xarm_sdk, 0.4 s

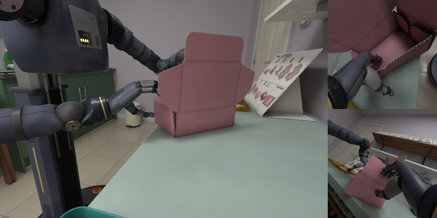R 359 -47 891, 69 56 -45, 35 28 89, 52, tips 15 13 124, 21 80 125, 4 80 125, -13 81 122, -27 83 109. L 455 121 825, -7 11 -99, -64 76 13, 96, tips 15 12 123, 21 -106 124, 4 -106 125, -12 -107 121, -28 -105 102. Base. Camera 496 -507 1011, -22 94 -27, 97 24 1
right.set_servo_cartesian([359.1, -47.2, 890.9, 116.7, -0.3, 129.1])
right.set_gripper_position(459)
right.move_thumb(15.3, 13.1, 124.2)
right.move_index(21.1, 79.6, 125.4)
right.move_middle(4.2, 80.4, 125.3)
right.move_ring(-12.6, 81.0, 121.7)
right.move_little(-27.3, 82.9, 109.0)
left.set_servo_cartesian([455.1, 120.6, 824.7, 172.5, 0.8, -140.2])
left.set_gripper_position(850)
left.move_thumb(15.0, 11.9, 122.7)
left.move_index(21.1, -105.7, 124.2)
left.move_middle(4.1, -106.4, 125.2)
left.move_ring(-12.2, -106.7, 121.2)
left.move_little(-28.0, -104.6, 102.0)
base.move(0.0, 0.0, 0.0)

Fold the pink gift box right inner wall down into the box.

right.set_servo_cartesian([387.0, -27.0, 884.6, 122.8, 0.1, 129.1])
right.set_gripper_position(464)
right.move_thumb(15.4, 13.0, 123.9)
right.move_index(21.2, 80.4, 125.5)
right.move_middle(4.4, 79.9, 125.3)
right.move_ring(-12.6, 81.2, 121.7)
right.move_little(-27.2, 83.0, 109.0)
left.set_servo_cartesian([453.8, 121.3, 815.3, 170.3, 0.1, -140.4])
left.move_thumb(15.0, 12.0, 122.7)
left.move_index(21.0, -105.9, 124.0)
left.move_middle(5.1, -113.9, 125.2)
left.move_ring(-12.1, -106.9, 121.1)
left.move_little(-27.7, -104.2, 102.8)
base.move(0.2, 0.0, 0.0)
